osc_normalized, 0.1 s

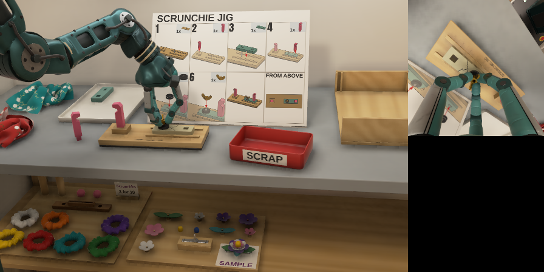R 458 -190 61, 0 0 -100, -32 95 0, 9, tips 0 -16 153, 9 5 153, -11 6 153. Camera -575 -635 541, 86 28 -43, 28 -96 -6

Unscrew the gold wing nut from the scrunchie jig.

[0.000, 0.000, 0.000, 0.000, 0.001, 0.091, 1.00, 0.000, 0.000, 0.000, 0.000, 0.000, 0.000, -0.001, -0.006, 0.002]
